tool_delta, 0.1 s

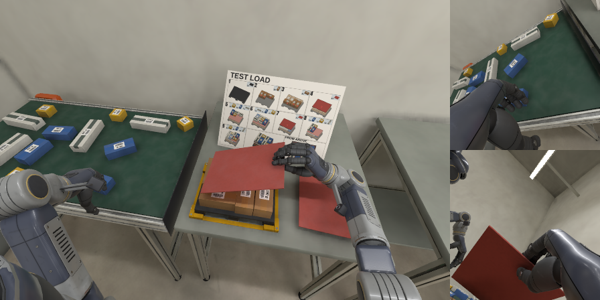R 146 456 381, -97 17 19, -18 -98 -6, 0, tips 15 41 123, 21 54 126, 5 53 124, -12 50 121, -27 51 108. L -343 506 298, 1 100 0, 18 0 -98, 56, tips 15 -11 125, 21 -82 126, 4 -83 125, -12 -83 122, -28 -85 109. Base. Camera 642, 0 73 69, 100 0 0

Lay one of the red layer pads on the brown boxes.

R500497500t497520491i498480491m500497499r500497498l500499500 L500500500500500500501i500500500m500500500l500501500 B500500500
